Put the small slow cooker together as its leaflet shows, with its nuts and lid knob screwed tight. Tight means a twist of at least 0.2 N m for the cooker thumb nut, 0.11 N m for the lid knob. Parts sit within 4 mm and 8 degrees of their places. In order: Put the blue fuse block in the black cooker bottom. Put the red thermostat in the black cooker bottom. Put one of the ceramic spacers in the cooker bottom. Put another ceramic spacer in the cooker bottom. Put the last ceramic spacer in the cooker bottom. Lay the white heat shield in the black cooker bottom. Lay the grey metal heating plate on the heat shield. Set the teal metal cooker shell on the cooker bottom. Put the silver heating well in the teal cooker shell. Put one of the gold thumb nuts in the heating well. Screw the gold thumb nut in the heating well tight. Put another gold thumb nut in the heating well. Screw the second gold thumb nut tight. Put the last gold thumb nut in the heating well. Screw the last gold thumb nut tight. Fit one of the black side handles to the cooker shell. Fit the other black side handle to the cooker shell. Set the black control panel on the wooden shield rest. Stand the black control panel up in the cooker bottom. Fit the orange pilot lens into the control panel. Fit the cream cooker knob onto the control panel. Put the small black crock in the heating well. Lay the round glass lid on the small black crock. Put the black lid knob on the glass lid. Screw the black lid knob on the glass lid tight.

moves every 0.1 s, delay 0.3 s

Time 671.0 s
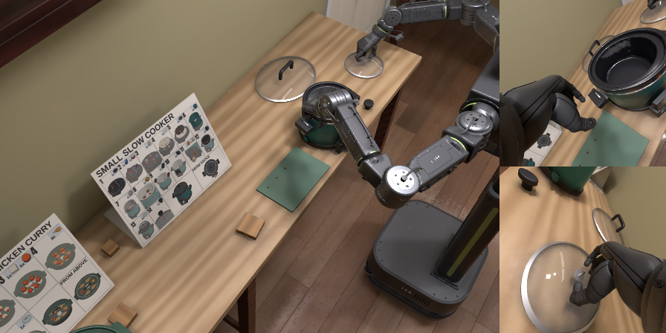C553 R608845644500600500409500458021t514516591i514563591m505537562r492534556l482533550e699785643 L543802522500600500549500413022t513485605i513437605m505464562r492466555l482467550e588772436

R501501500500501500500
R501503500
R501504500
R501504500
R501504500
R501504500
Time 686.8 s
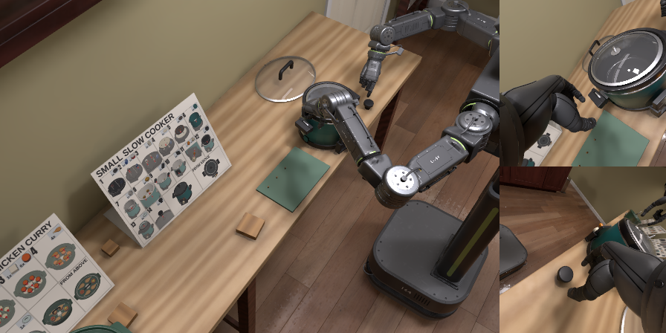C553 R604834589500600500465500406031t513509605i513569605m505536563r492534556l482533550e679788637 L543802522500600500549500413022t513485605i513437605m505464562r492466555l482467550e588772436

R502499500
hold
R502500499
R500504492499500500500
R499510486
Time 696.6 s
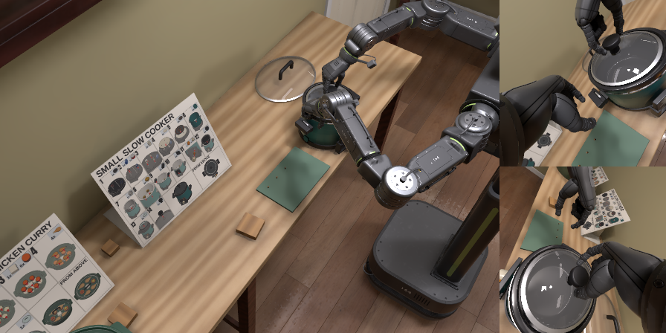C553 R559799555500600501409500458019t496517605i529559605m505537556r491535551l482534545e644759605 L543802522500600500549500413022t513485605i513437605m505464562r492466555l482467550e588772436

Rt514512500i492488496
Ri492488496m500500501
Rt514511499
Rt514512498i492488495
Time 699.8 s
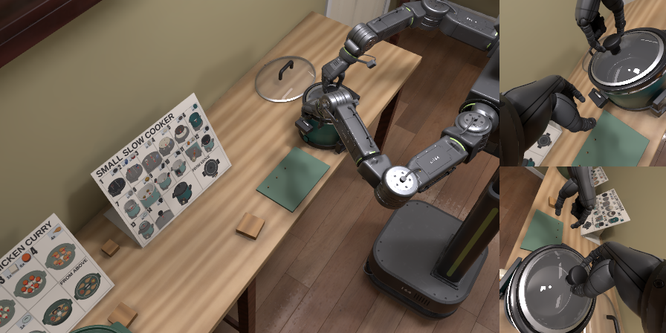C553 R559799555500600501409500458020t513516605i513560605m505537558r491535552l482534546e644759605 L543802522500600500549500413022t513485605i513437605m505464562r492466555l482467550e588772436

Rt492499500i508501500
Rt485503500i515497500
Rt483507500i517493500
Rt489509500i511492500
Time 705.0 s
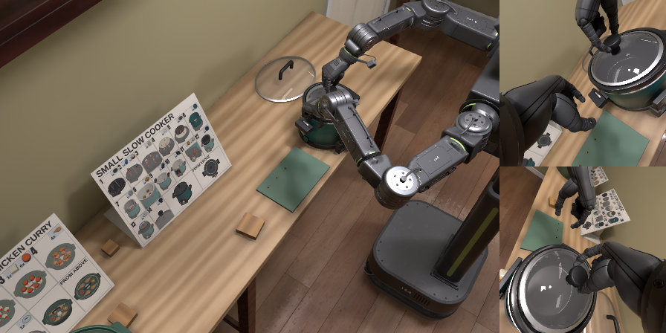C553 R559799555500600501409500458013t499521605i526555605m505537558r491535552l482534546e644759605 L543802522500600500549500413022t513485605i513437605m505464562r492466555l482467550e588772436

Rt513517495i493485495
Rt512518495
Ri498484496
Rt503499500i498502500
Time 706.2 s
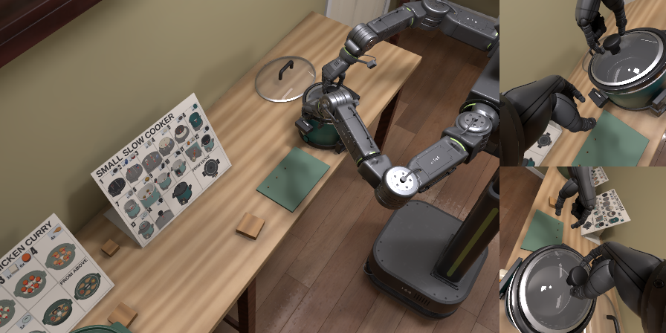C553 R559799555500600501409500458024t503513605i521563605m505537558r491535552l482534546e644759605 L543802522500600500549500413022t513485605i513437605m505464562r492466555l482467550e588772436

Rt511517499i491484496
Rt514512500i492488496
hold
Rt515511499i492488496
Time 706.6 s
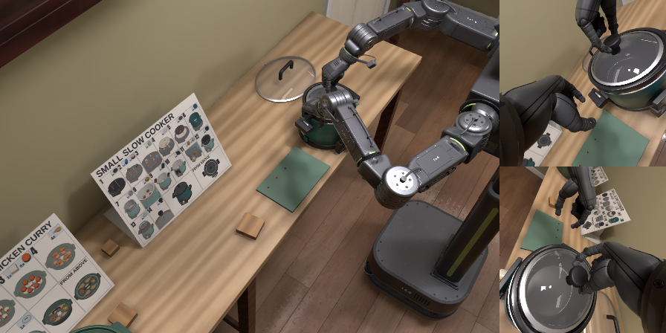C553 R559799555500600501409500458011t497522605i529554605m505537558r491535552l482534546e644759605 L543802522500600500549500413022t513485605i513437605m505464562r492466555l482467550e588772436

Rt514513497i491488495
Rt514514497i491488495
Rt514515496i492487495
Rt513517495i493486495
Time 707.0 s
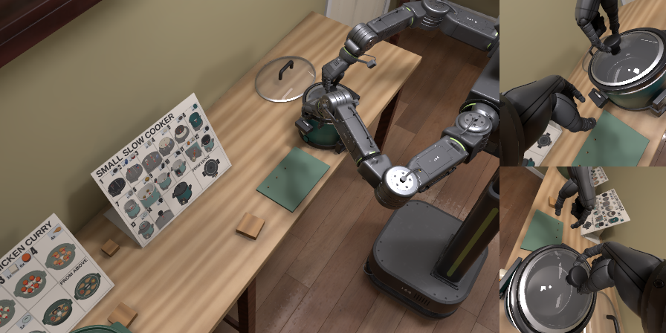C553 R559799555500600501409500458014t500520605i526555605m505537558r491535552l482534546e644759605 L543802522500600500549500413022t513485605i513437605m505464562r492466555l482467550e588772436

Rt512518495
hold
Rt503500499i498501500
Rt501497499i499504500
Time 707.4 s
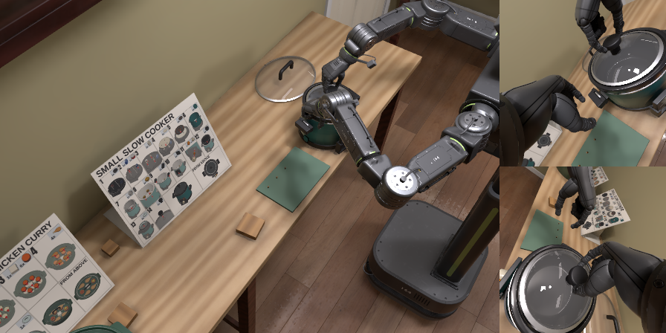C553 R559799555500600501409500458020t510516605i515560605m505537558r491535552l482534546e644759605 L543802522500600500549500413022t513485605i513437605m505464562r492466555l482467550e588772436

Rt500496500i499505500
Rt495498500i503503500
Rt488500500i510500500
Rt483505500i516495500
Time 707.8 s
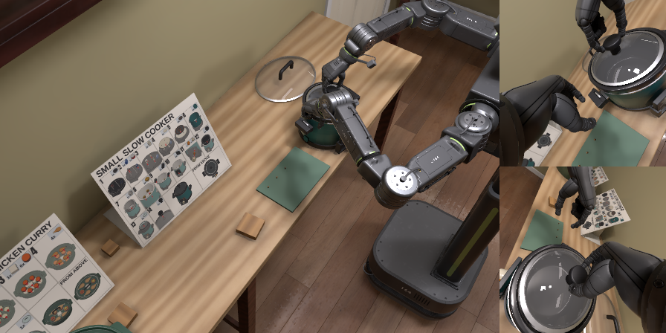C553 R559799555500600501409500458023t514514604i512563605m505537558r491535552l482534546e644759605 L543802522500600500549500413022t513485605i513437605m505464562r492466555l482467550e588772436

Rt484508500i515493500
Rt493510500i508491500
Rt503513500i498488498
Rt511517499i492484496
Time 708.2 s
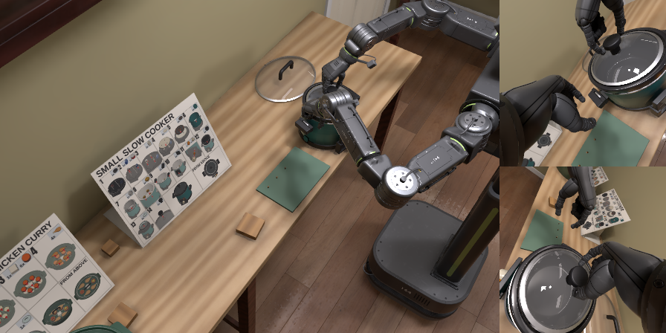C553 R559799555500600501409500458023t500515605i525562605m505537558r491535552l482534546e644759605 L543802522500600500549500413022t513485605i513437605m505464562r492466555l482467550e588772436

Rt515512500i492487496
hold
Rt514511499i492488496
Rt514512498i492488495
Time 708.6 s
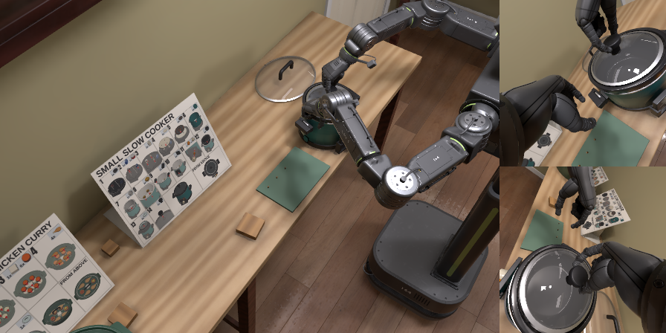C553 R559799555500600501409500458010t497523605i528554605m505537558r491535552l482534546e644759605 L543802522500600500549500413022t513485605i513437605m505464562r492466555l482467550e588772436

Rt514513497i491488495
Rt514515496i492487495
Rt514516496i493486496
Rt512517495i494485495
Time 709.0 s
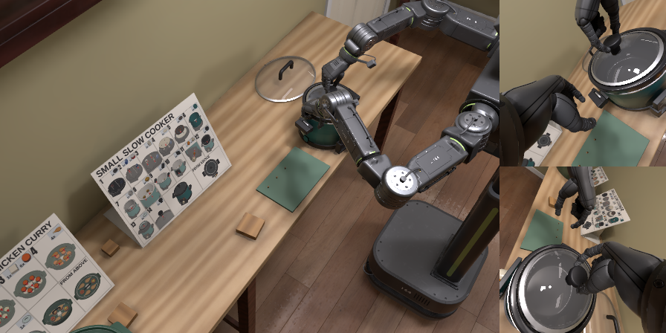C553 R559799555500600501409501458015t501519605i524557605m505537558r491535552l482534546e644759605 L543802522500600500549500413022t513485605i513437605m505464562r492466555l482467550e588772436

Rt511518495
Rt505501500i496501500
Rt502498500i499503500
Rt501496500i499505500
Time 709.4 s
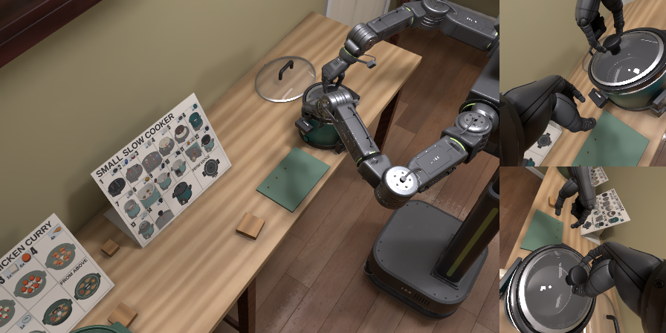C553 R559799555500600501409500458020t511516605i514560605m505537558r491535552l482534546e644759605 L543802522500600500549500413022t513485605i513437605m505464562r492466555l482467550e588772436

Rt498497500i501503500
Rt492499500i508501500
Rt485503500i515497500
Rt483507499i517493500
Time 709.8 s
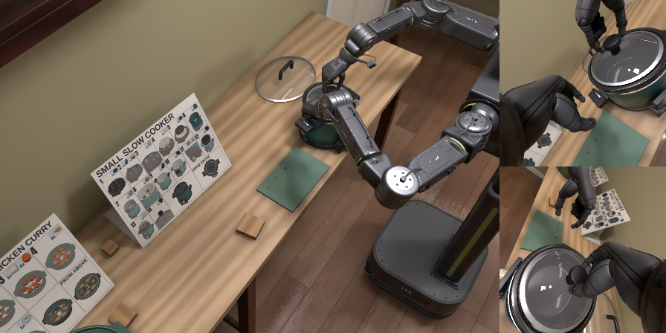C553 R560799555500600501409500458025t514514605i512564605m505537558r491535552l482534546e644759605 L543802522500600500549500413022t513485605i513437605m505464562r492466555l482467550e588772436

Rt488509499i510492500
Rt498512500i501489499
Rt508515500i494486497
Rt512517499i491484495
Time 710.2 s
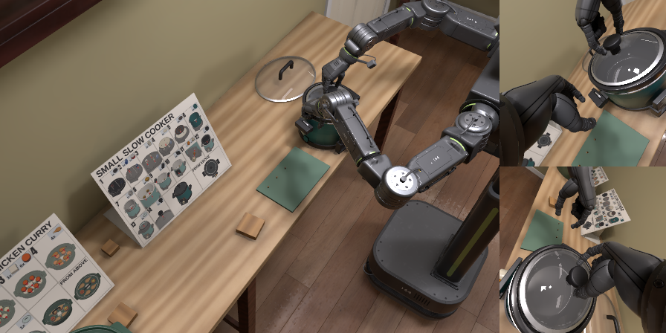C553 R559799555500600501409500458020t498516605i528560605m505537558r491535552l482534546e644759605 L543802522500600500549500413022t513485605i513437605m505464562r492466555l482467550e588772436

Rt514511500i492488496
Rt514511499
Rt515511499i492488496
R502500500t514513497i492487495
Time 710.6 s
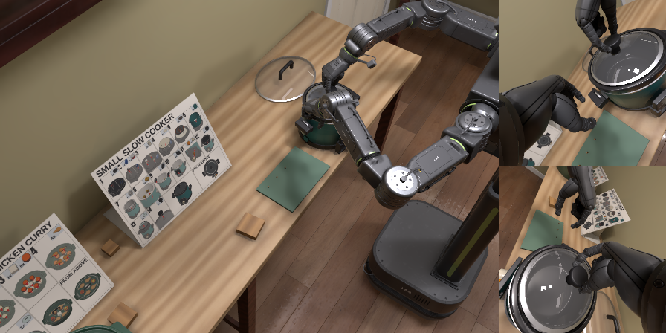C553 R560799555500600501409500458011t497523605i527555605m505537558r491535552l482534546e644759605 L543802522500600500549500413022t513485605i513437605m505464562r492466555l482467550e588772436

Rt514514497i492487495
Rt514515496i492486495
Rt513517496
Rt511518495i495484495
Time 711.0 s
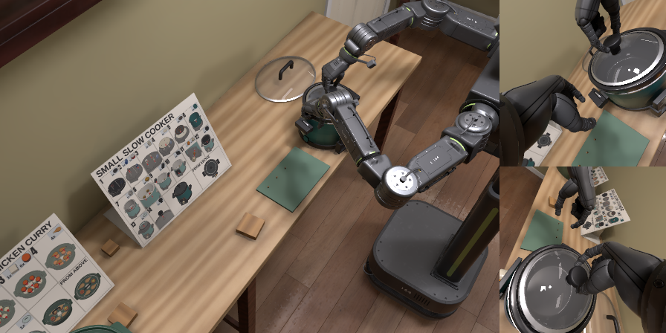C553 R559799555500600501409500458016t502519605i523557605m505537558r491535552l482534546e644759605 L543802522500600500549500413022t513485605i513437605m505464562r492466555l482467550e588772436

Rt509519495
Rt503500499i497502500
Rt501497499i499505500
Rt500496500
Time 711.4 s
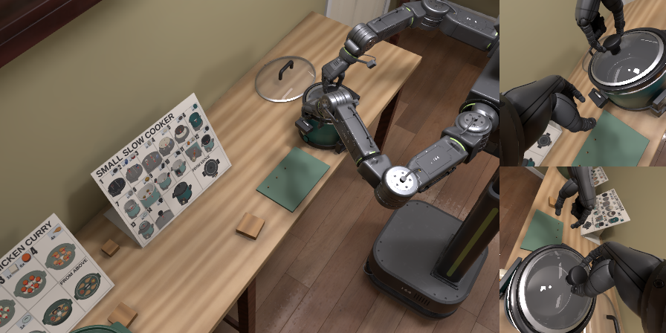C553 R559799555500600501409500458020t512516605i513560605m505537558r491535552l482534546e644759605 L543802522500600500549500413022t513485605i513437605m505464562r492466555l482467550e588772436

Rt495498500i505502500
Rt487501500i512499500
Rt482506500i517495500
Rt485508500i514493500
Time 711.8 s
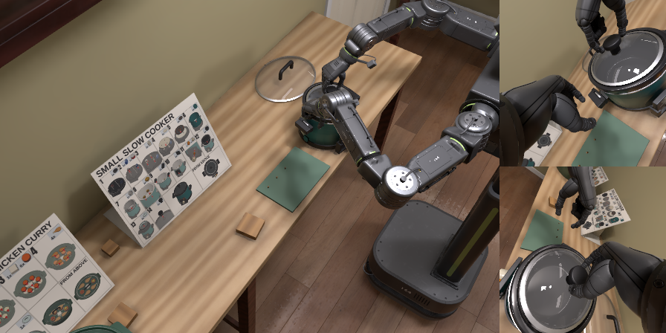C553 R560800555500600501409500458025t514513605i511564605m505537558r491535552l482534546e644759605 L543802522500600500549500413022t513485605i513437605m505464562r492466555l482467550e588772436

Rt495510500i506491499
Rt506514500i497487498
Rt511517499i491484496
Rt514512500
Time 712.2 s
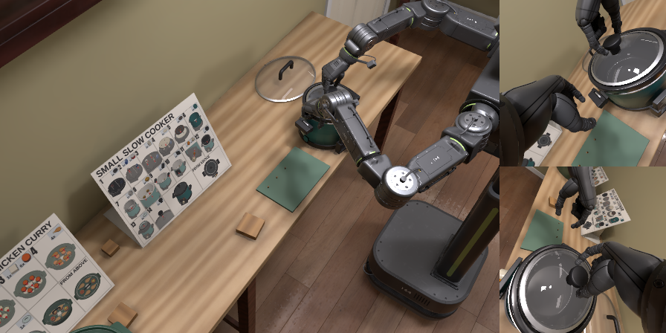C553 R559800555500600501409500458018t495518605i529559605m505537558r491535552l482534546e644759605 L543802522500600500549500413022t513485605i513437605m505464562r492466555l482467550e588772436

hold
Rt514511499i492488496
Rt514512498
Rt514514497i491487495
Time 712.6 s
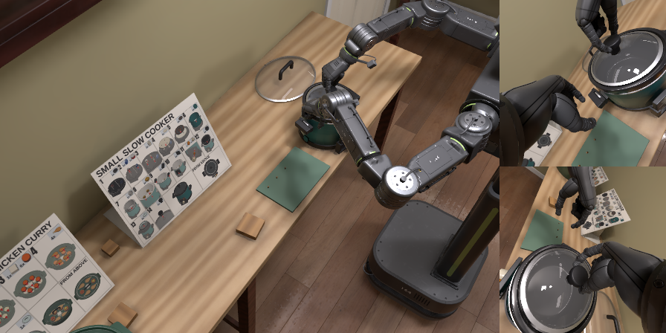C553 R559799555500600501409500458011t498522605i527555605m505537558r491535552l482534546e644759605 L543802522500600500549500413022t513485605i513437605m505464562r492466555l482467550e588772436

Rt514515496i492487495
Rt514516496i493486495
Rt512518495i494485495
Rt510519495
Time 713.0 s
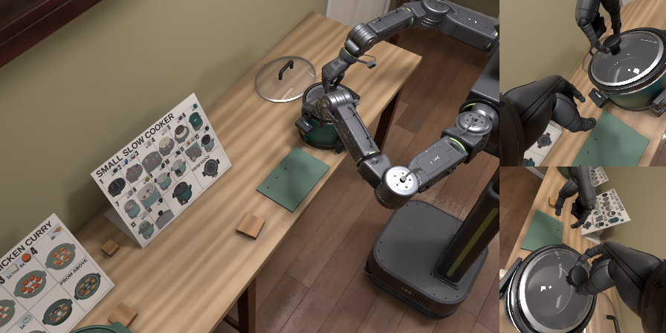C553 R559799555500600501409500458017t504518605i522558606m505537558r491535552l482534546e644759605 L543802522500600500549500413022t513485605i513437605m505464562r492466555l482467550e588772436

Rt504501499i497501500
Rt501498499i499503500
Rt500496499i499505500
Rt497497500i502503500
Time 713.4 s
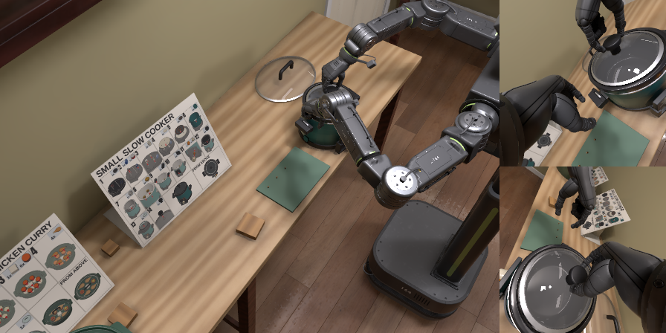C553 R559800555500600501409500458020t514516605i512560605m505537558r491535552l482534546e644759605 L543802522500600500549500413022t513485605i513437605m505464562r492466555l482467550e588772436

Rt490500500i509501500
Rt484504500i516496500
Rt483508500i516493500
Rt490509500i509491500
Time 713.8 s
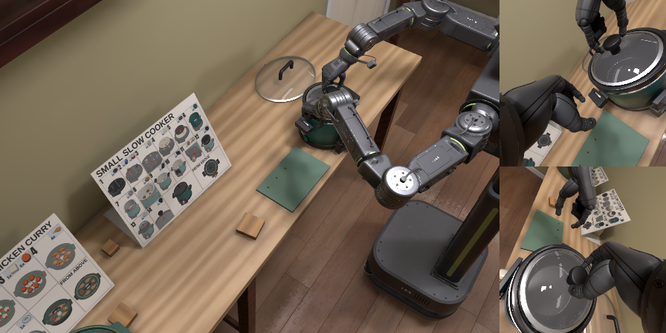C553 R559800555500600501409500458026t512512604i513565605m505537558r491535552l482534546e644759605 L543802522500600500549500413022t513485605i513437605m505464562r492466555l482467550e588772436

Rt501512501i500488499
Rt510516500i493485497
Rt512517499i491485495
Rt514511500i492488496
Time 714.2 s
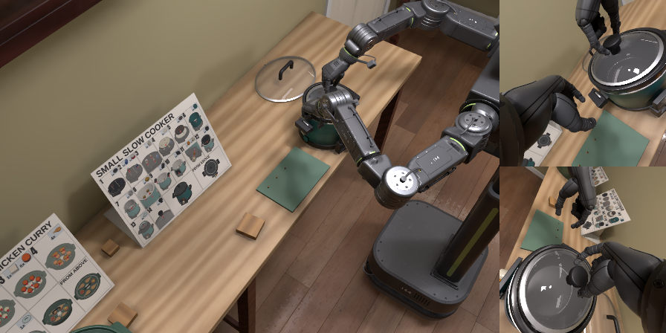C553 R559800555500600501409500458015t495520604i530557605m505537558r491535552l482534546e644759605 L543802522500600500549500413022t513485605i513437605m505464562r492466555l482467550e588772436

Rt514511499
Rt515511498i492488495
Rt515513497i492488495
Rt515514497i492487495
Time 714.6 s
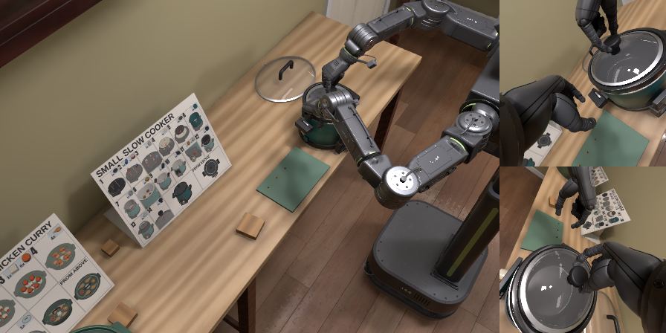C553 R559799555500600501409500458012t498522605i527555605m505537558r491535552l482534546e644759605 L543802522500600500549500413022t513485605i513437605m505464562r492466555l482467550e588772436

Rt514516496i492486495
Rt513517495i493485495
Rt511518495
Rt509519495
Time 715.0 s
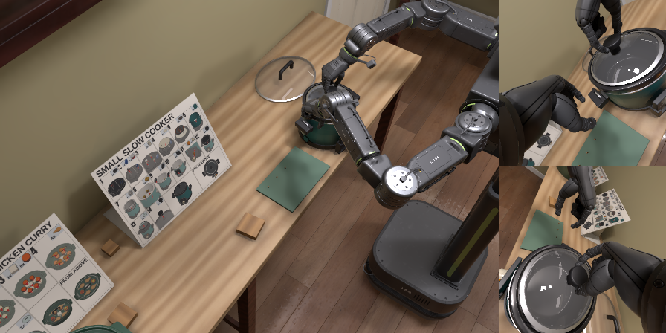C553 R559800555500600501409500458018t505517605i521558605m505537558r491535552l482534546e644759605 L543802522500600500549500413022t513485605i513437605m505464562r492466555l482467550e588772436

Rt502499500i498502500
Rt501496500i498505500
Rt499496500i500505500
Rt493498500i506502500
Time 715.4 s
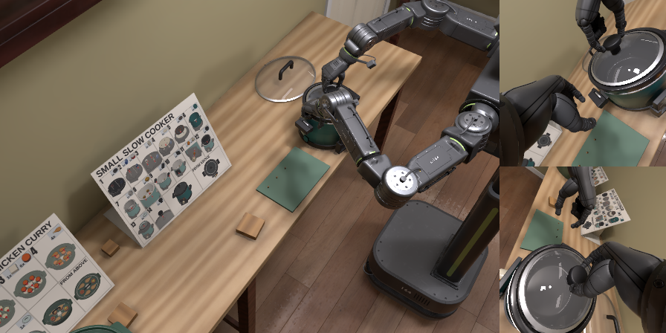C553 R559800556500600501409500458020t514516605i513560605m505537558r491535552l482534546e644759605 L543802522500600500549500413022t513485605i513437605m505464562r492466555l482467550e588772436

Rt486502500i514498500
Rt482507500i517494500
Rt487509499i512492500
Rt497511500i504490499
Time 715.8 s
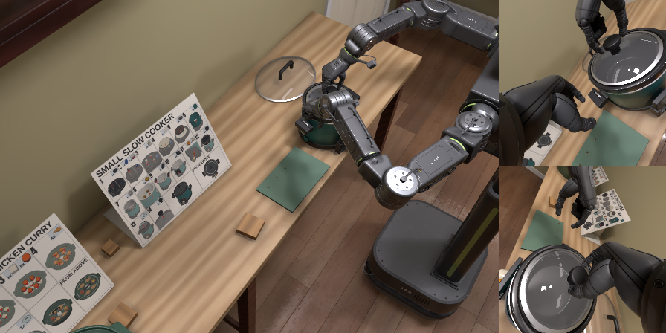C553 R559799555500600501409500458026t510512605i515565605m505537558r491535552l482534546e644759605 L543802522500600500549500413022t513485605i513437605m505464562r492466555l482467550e588772436

Rt507515500i495486498
Rt511516499i491484496
Rt514512500i492488496
Ri492488496
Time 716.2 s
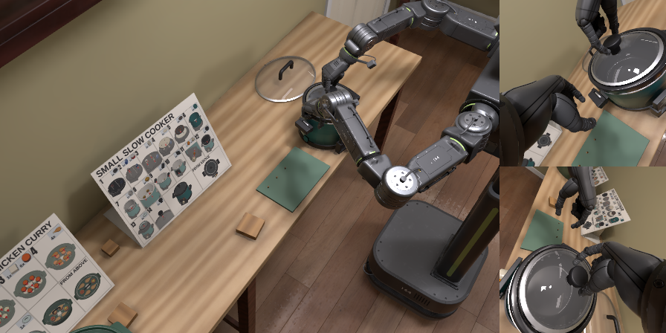C553 R559800555500600501409500458012t496521605i529555605m505537558r491535552l482534546e644759605 L543802522500600500549500413022t513485605i513437605m505464562r492466555l482467550e588772436

Rt514511499
Rt514513498i491488495
R502500500t515514497i491488495
Rt515515496i492487495
